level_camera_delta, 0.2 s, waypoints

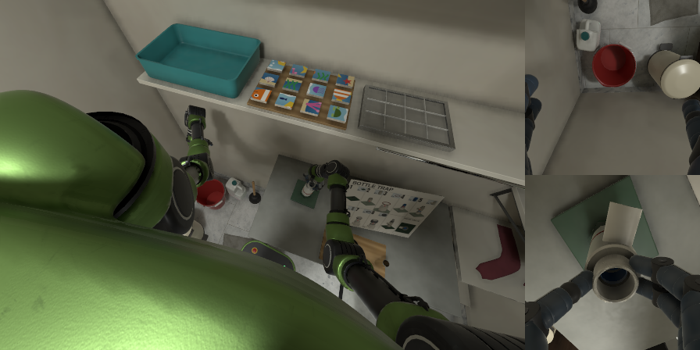R 268 872 390, 3 100 -3, 71 -4 -70, 30, tips 0 -23 144, 12 23 146, -12 25 146. L -344 830 566, 0 100 0, -45 0 -89, 126, tips 0 75 145, 12 -74 147, -12 -74 147. Base. Camera 1029, 0 89 45, 100 0 0

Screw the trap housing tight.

R499500502502563500485t500519493i500484495m500482494 L500500500 B500500500
